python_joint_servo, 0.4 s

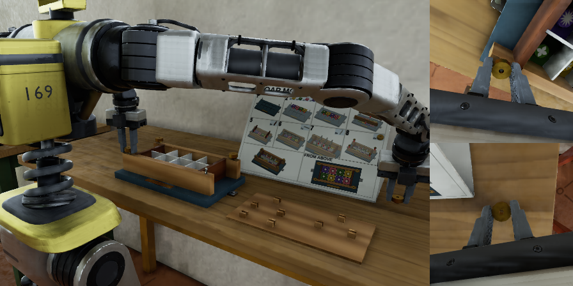R joints 83 65 -112 51 119 -49 -36, 511 -566 881, 34 7 -94, 21 -98 0, 26. L joints 93 45 -111 134 -102 76 -74, 292 144 931, 0 0 -100, 27 -96 0, 26. Torso joints 459. Base. Camera -335 -616 1233, 78 55 -29, 57 -82 0
right.servo_j([1.446, 1.135, -1.955, 0.888, 2.085, -0.852, -0.630])
right.gripper.move(0.026)
left.servo_j([1.615, 0.794, -1.929, 2.344, -1.785, 1.319, -1.300])
left.gripper.move(0.026)
torso.move(0.459)
base.move(0.000, 0.000, 0.000)

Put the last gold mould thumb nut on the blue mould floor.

right.servo_j([1.526, 1.260, -1.963, 1.182, 1.946, -0.856, -0.603])
right.gripper.move(0.000)
left.servo_j([1.613, 0.801, -1.928, 2.346, -1.781, 1.313, -1.305])
left.gripper.move(0.042)
